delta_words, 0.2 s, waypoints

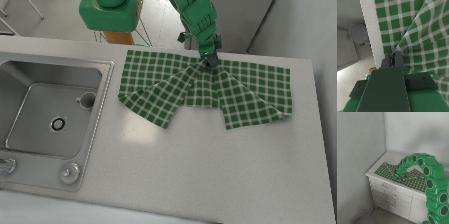R 148 626 448, 37 93 -6, -14 -1 -99, 16. Camera 1564, -4 93 35, 100 5 0

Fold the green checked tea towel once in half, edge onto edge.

R right 0 open 10
